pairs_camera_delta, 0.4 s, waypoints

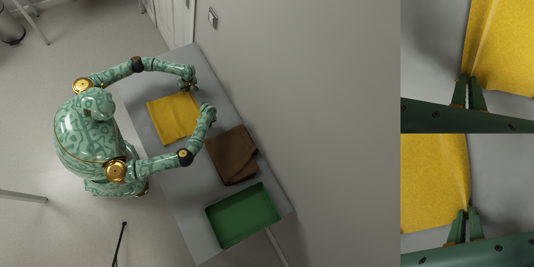R 29 -46 1531, -6 33 94, 90 -38 19, 8. L -83 -281 1605, -5 32 95, -90 39 -18, 6. Base. Camera 2224, 6 -33 -94

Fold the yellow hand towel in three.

R: position x=+0 y=+0 z=-2 rotation rx=-0.5 ry=-0.3 rz=+0.1 grip=-4 | L: position x=-1 y=+0 z=-1 rotation rx=+0.2 ry=-0.5 rz=+0.2 grip=-2 | base forward=+0 left=+0 turn_left=+0.0
